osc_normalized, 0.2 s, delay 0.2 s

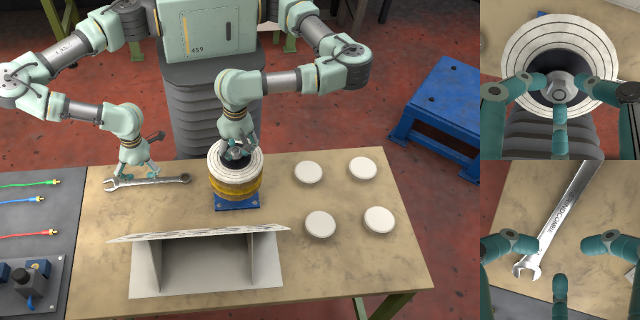R 317 -272 869, 4 -1 -100, 99 -11 4, 48, tips 0 -32 133, 27 16 132, -28 16 133. L 402 8 1018, 1 0 -100, 62 -79 0, 36, tips 0 26 146, 22 -13 147, -23 -13 147. Base. Camera 1101 -131 1936, -58 13 -80, 21 98 0

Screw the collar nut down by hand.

[0.000, 0.000, 0.000, 0.000, 0.000, 0.000, 0.32, 0.000, 0.000, 0.000, 0.000, 0.000, 0.000, 0.000, 0.000, 0.000, -0.004, 0.002, 0.002, 0.000, 0.001, 0.669, 0.49, 0.000, 0.000, 0.000, 0.000, 0.000, 0.000, 0.000, 0.000, 0.000, 0.000, 0.000, 0.000]
